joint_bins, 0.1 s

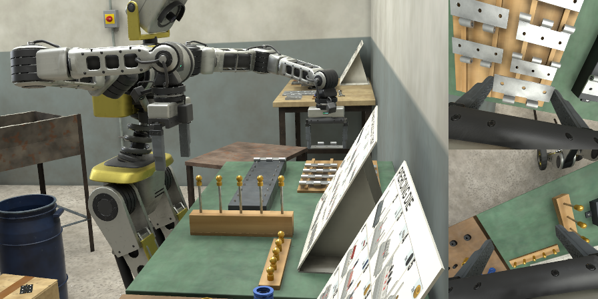R joints 38 103 -34 113 101 -91 16, 312 -454 216, 0 0 -100, 0 100 0, 110. L joints 82 57 -93 90 -95 80 -47, 473 322 79, 0 0 -100, -99 -16 0, 100. Torso joints 431. Base. Camera 875 -1592 511, -36 91 -22, 93 36 -5

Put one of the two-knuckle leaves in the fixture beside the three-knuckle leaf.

128 128 128 128 128 128 128 255 127 134 128 147 124 128 142 211 128 128 128 128
